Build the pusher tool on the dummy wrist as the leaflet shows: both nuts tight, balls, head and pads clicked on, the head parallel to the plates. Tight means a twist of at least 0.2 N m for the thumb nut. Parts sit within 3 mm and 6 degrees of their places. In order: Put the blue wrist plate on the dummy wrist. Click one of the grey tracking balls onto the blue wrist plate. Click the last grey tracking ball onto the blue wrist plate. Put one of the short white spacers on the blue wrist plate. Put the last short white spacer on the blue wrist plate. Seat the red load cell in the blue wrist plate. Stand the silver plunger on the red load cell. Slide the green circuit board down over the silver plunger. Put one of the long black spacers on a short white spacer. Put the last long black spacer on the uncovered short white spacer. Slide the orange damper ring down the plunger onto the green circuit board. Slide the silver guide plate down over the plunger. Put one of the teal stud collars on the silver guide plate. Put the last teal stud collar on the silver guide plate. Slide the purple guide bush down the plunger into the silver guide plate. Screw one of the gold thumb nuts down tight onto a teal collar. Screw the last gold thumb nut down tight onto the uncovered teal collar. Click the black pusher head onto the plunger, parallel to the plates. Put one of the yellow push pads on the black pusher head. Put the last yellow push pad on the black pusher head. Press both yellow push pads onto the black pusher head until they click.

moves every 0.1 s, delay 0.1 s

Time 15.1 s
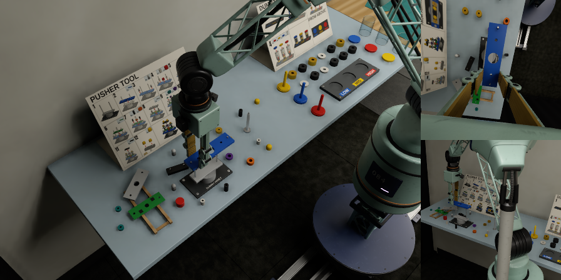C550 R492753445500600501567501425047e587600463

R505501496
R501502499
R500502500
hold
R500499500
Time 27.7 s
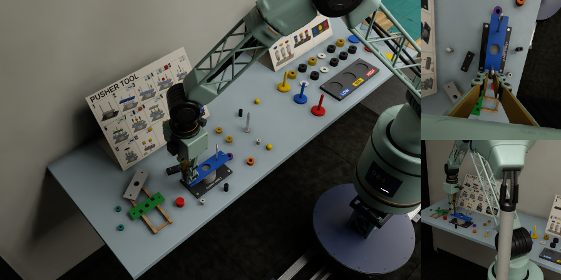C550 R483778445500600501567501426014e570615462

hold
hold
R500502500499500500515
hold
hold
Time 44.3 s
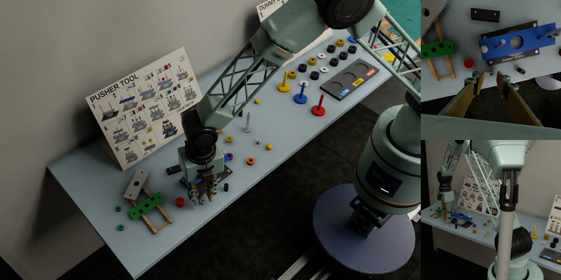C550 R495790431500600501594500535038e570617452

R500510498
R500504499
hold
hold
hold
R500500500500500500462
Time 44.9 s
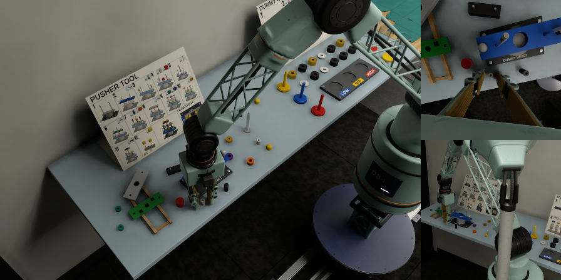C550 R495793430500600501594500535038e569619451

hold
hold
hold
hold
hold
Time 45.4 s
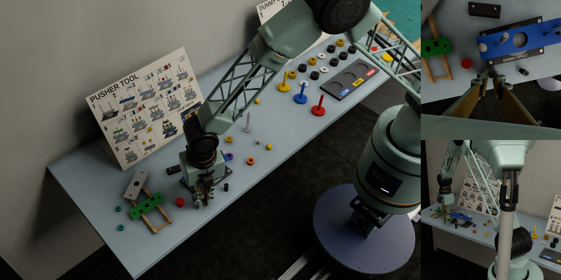C550 R495793430500600501594500535015e569619451

hold
hold
R500493500
R500483499
R500469500
R499460500
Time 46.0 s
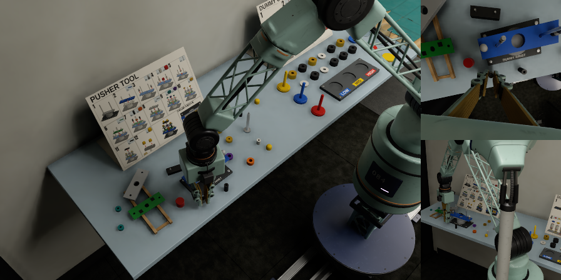C550 R495786430499600500594501535014e573615452

R499456502
R499459505
R498466508500501499500
R497471510500504499500
R496478511500514499500
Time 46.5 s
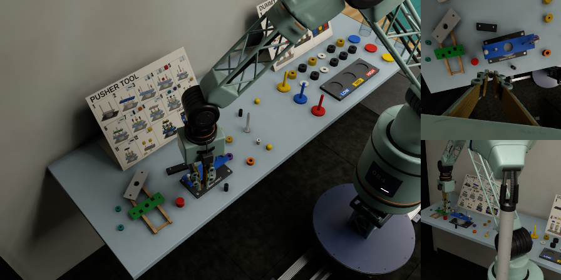C550 R494767433499600500594501534014e581606456

R495482512500525499500
R495484512501530499500
R494485514501530500500
R494487516501530500500
R495488517500530500500
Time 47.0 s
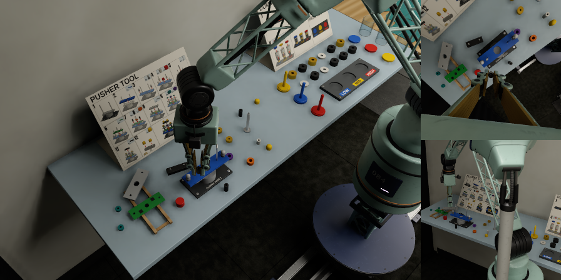C550 R492757439500600501599500486014e584603460

R495488516500530500500
R494488516501530500500
R494491515501528500500
R495496514500525499500
R497501509500518500500
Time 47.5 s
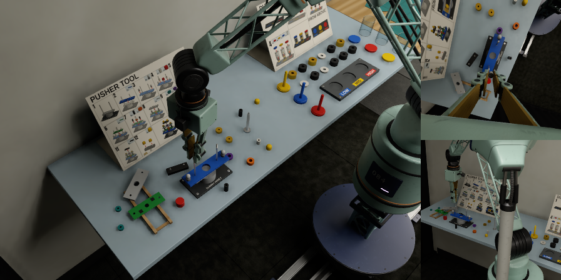C550 R489751448500600500577500436014e585601465

R499505504500511500500
R500504501501505500500
hold
hold
hold
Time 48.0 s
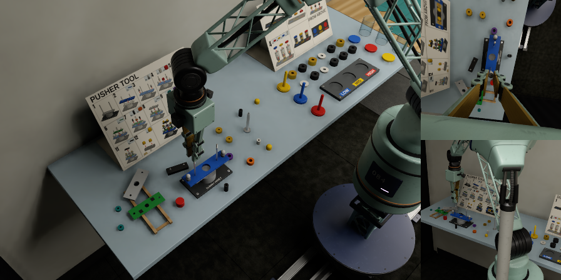C550 R488753450501600501567500425014e584602466

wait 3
R500504500
R499508499
R499510499
R499509500
R499508500500500501500
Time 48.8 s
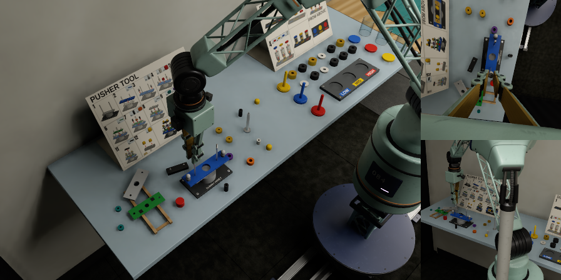C550 R488756450501600501567500426014e582603466

R499507500
R500504500
hold
hold
hold
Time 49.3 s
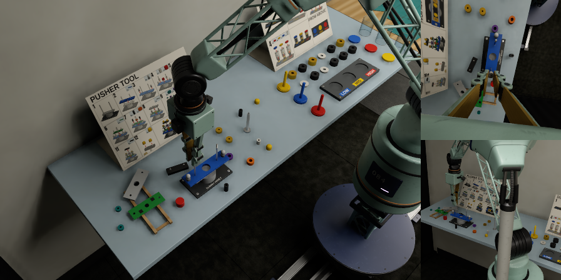C550 R488758450500600501567500426014e582604466

R500505500
R500512500
R500522500
R501527500
R501530500
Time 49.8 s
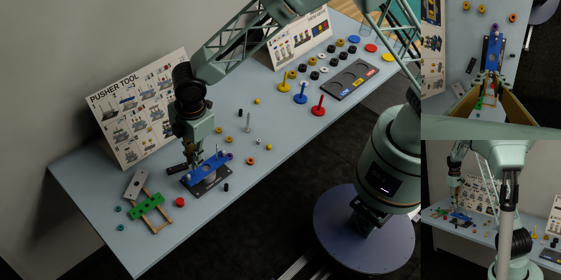C550 R488766450501600501567500426014e578607465

R500528501
R500522501
R501516501
R501510501
R500506501
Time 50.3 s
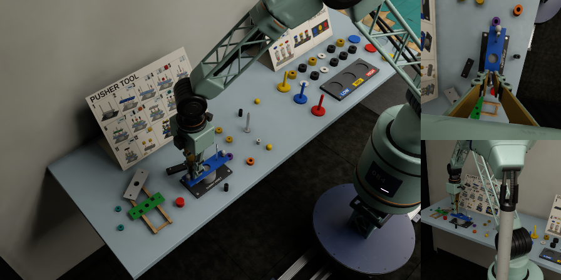C550 R488777450500600501567501426014e573612464

hold
hold
R501501501500500500515
hold
hold
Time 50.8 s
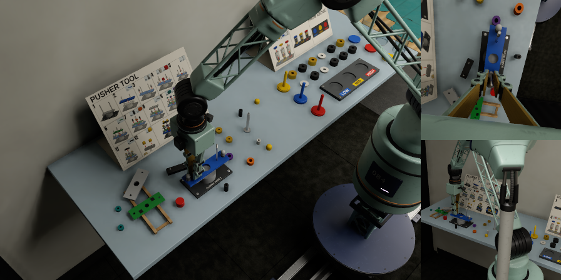C550 R488778450500600500567500425026e572612465

hold
hold
hold
R499492499
R499481499
R500466499
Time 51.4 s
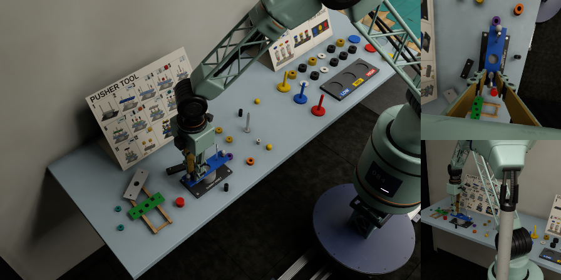C550 R488776450500600500567500425030e574611465

R502456501
R510453508500501499500
R520457516500503499508
R530473524500508499500
R537490530500513499500
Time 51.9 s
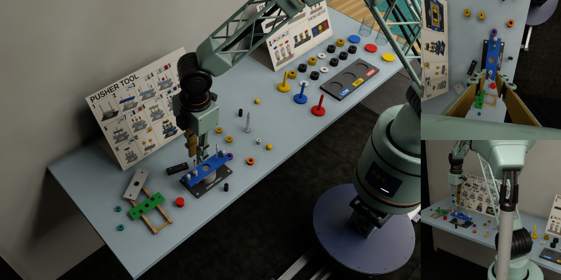C550 R494754454499600500564501423036e589597470

R541503534500515499500
R544508536500514499500
R544510535501514498500
R542511534501515498500
R541510533501515498500
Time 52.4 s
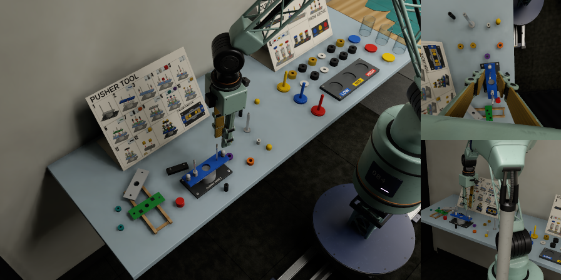C550 R516757473499600499541500409038e602588479

R542508533501514498500
R541511533501514498500
R541515534501514498500
R536520531501514498500
R531524526502513498500
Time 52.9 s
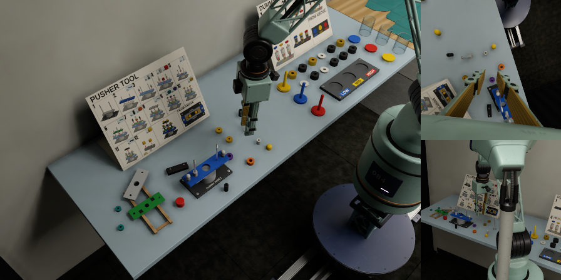C550 R538763490499600499515499401038e610584489

R522530518502511498500
R513532511502510498500
R507529506501508499500
R504523503501506499500
R502515501501504500500
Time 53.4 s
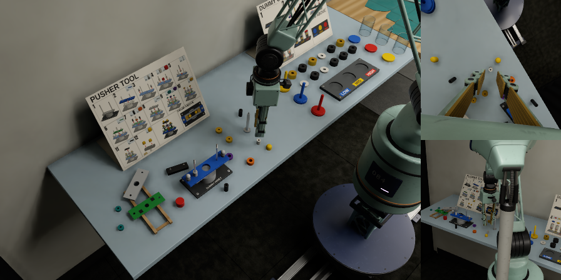C550 R547777498500600499497499400038e602589492

R500509500501502500500
R501504500
hold
hold
hold
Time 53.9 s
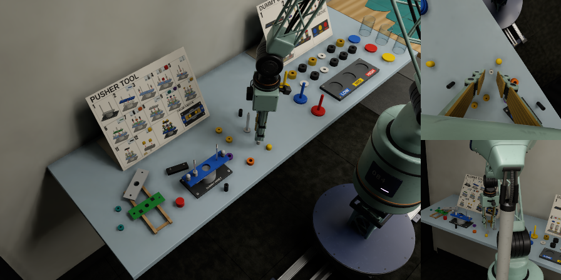C550 R547782498501600500494500400038e598591493

hold
R501507499
R502515499
R501521499
R501521499
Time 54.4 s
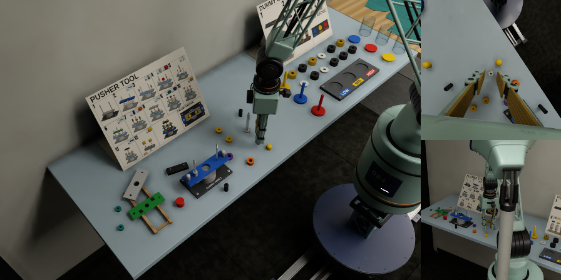C550 R548788498501600500493500400038e593594493

R501517499
R500510500
R501504500
hold
hold
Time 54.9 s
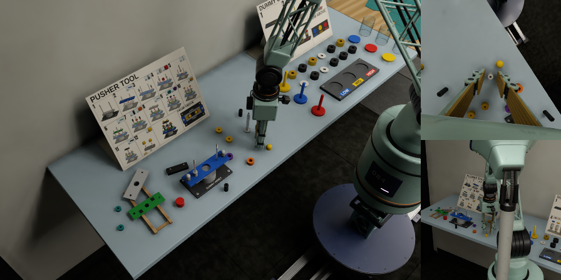C550 R548793497501600500494500400038e589598493

hold
R500500500500501500462
hold
hold
hold
